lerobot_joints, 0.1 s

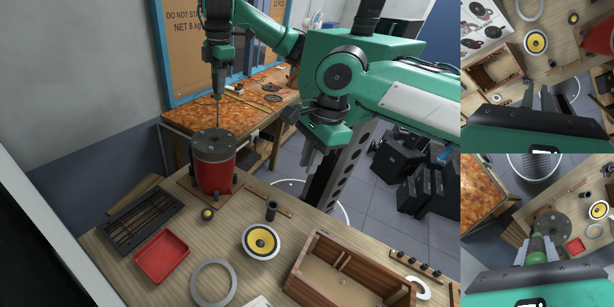R joints 118 24 -102 94 116 -89 66, 566 -63 371, 0 0 -100, -1 100 0, 29. L joints 99 59 -84 116 -80 100 -134, 502 283 297, 0 0 -100, -22 -98 0, 15. Torso joints 605. Base. Camera 837 516 602, -39 -69 -61, -88 46 4
{"right_j1.pos": 118.4, "right_j2.pos": 24.2, "right_j3.pos": -101.6, "right_j4.pos": 93.9, "right_j5.pos": 115.7, "right_j6.pos": -89.3, "right_j7.pos": 66.2, "right_grip.pos": 26, "left_j1.pos": 98.8, "left_j2.pos": 59.0, "left_j3.pos": -84.2, "left_j4.pos": 116.4, "left_j5.pos": -80.0, "left_j6.pos": 99.8, "left_j7.pos": -134.3, "left_grip.pos": 14, "t1.pos": 604.5, "forward.pos": 0.0, "left.pos": 0.0, "turn_left.pos": 0.0}

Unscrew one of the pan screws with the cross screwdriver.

{"right_j1.pos": 121.3, "right_j2.pos": 23.5, "right_j3.pos": -105.4, "right_j4.pos": 94.2, "right_j5.pos": 118.0, "right_j6.pos": -86.3, "right_j7.pos": 90.7, "right_grip.pos": 0, "left_j1.pos": 98.8, "left_j2.pos": 59.0, "left_j3.pos": -84.3, "left_j4.pos": 116.4, "left_j5.pos": -80.1, "left_j6.pos": 99.7, "left_j7.pos": -134.3, "left_grip.pos": 14, "t1.pos": 605.4, "forward.pos": 0.0, "left.pos": -0.1, "turn_left.pos": 0.0}
